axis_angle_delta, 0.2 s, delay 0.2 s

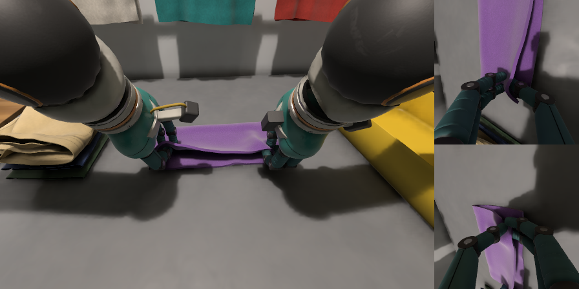R 431 -131 811, 53 -3 -85, -85 4 -53, 0, tips 0 -7 143, 12 5 144, -12 10 145. L 448 65 813, 52 -13 -84, -85 1 -53, 0, tips 0 10 146, 12 -8 147, -12 -8 147. Base. Head -5 42. Camera 191 -7 1040, 74 -6 -67, -9 -100 0

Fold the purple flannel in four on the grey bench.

right position: -2.2 -0.8 0.8; rotation: 0.07 0.38 -0.92 0.6; gripper: 3.0; thumb: 0.0 -1.7 0.2; index: 0.0 1.7 0.3; middle: 0.0 1.3 0.2
left position: -2.3 0.9 0.7; gripper: 2.5; thumb: 0.0 1.2 0.0; index: 0.0 -1.2 -0.1; middle: 0.0 -1.2 0.0
base: 0.0 0.0 0.0
